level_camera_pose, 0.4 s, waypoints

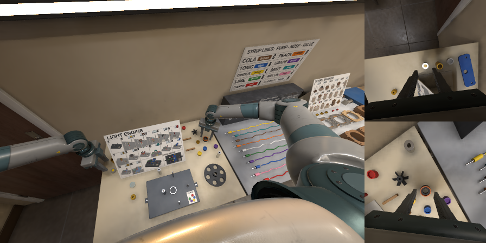R 178 765 498, 1 100 0, 91 -1 -41, 58. L -444 698 263, 0 100 -1, -27 0 96, 48. Base. Camera 812, 0 76 65, 100 0 0
R545691374501600500591499459058 L389675316500600499473500596048 B500500500

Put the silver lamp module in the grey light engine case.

R545691374500600500591499459058 L390694315500600500473500596048
